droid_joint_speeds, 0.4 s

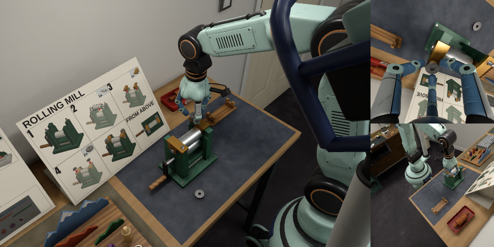R joints 3 2 107 1 61 -79, 402 -20 180, 1 0 -100, 24 97 0, 35, tips 0 -26 147, 22 13 147, -22 13 146. Torso joints 241. Base. Camera 47 519 820, 40 -56 -73, -81 -59 0

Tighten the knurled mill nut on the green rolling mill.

[0.00, 0.00, 0.00, 0.00, 0.00, -0.53, 0.75, 0.000, 0.000, 0.000, 0.000, 0.000, 0.000, 0.000, 0.000, 0.000, 0.000, 0.000, 0.000, 0.000]
